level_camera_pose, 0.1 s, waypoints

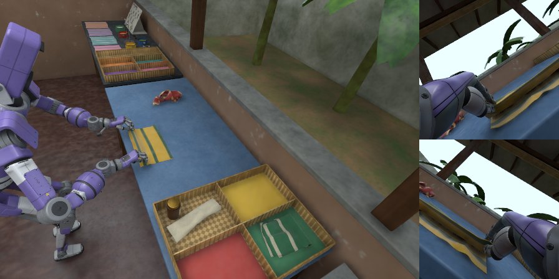R -268 985 906, 60 67 44, 53 -74 40, 0, tips 16 40 123, 22 54 125, 4 55 124, -13 50 121. L -397 984 1163, 71 67 21, -64 74 -19, 0, tips 15 -40 125, 24 -51 126, 4 -50 126, -13 -47 121. Base. Camera 1025, 7 66 75, 99 -11 0
R433746476560567544553426540000t500500500i500500500m500500500r500500500 L401746541571567521436574481000t500500500i500500500m500500500r500500500 B500500500

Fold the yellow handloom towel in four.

R432750476561565546552424539000t501513495i499490496m500498499r500502500 L400750540573565522438576481000t502481493i496513495m501507496 B501500500
